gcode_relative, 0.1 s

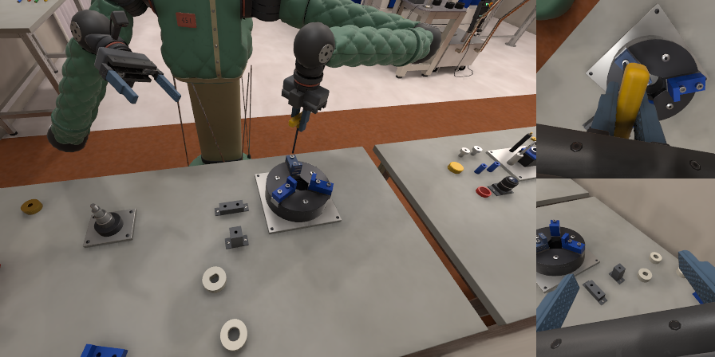R 620 -63 340, 67 65 -36, 74 -52 44, 110. L 588 284 231, -1 0 -100, 75 66 0, 17. Camera 1131 113 648, -64 12 -76, 11 99 6

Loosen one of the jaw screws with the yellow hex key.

T2 G91 G1 X1.4 Y-0.2 Z-3.4 A0.0 B0.0 C0.0 S0.0
